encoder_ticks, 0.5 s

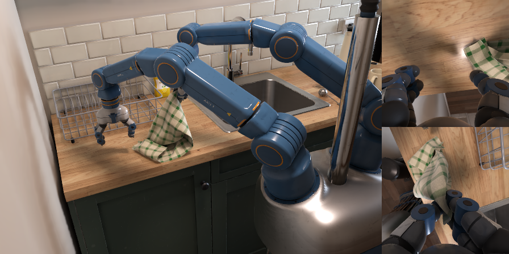R joints -57 64 -21 48 5 71 64, 472 275 1113, 16 16 -97, 93 -35 10, 0, tips 0 -7 117, 17 8 120, -16 8 120. L joints 28 40 -8 62 -12 67 53, 495 520 1000, 0 0 -100, -12 -99 0, 80, tips 0 52 116, 15 -51 117, -15 -51 117. Torso joints 193. Camera -603 672 1604, 81 -33 -48, -39 -92 -5
1405,2778,1810,2592,2102,2856,2775,0,0,-7,117,17,8,120,-16,8,120,2364,2504,1954,2753,1908,2815,2652,80,0,52,116,15,-51,117,-15,-51,117,193

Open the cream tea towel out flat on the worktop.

1377,2645,1734,2647,2120,2838,2914,0,0,11,104,15,-5,112,-15,-5,112,2394,2412,1984,2832,1965,2818,2613,80,0,52,117,15,-51,118,-15,-51,118,193
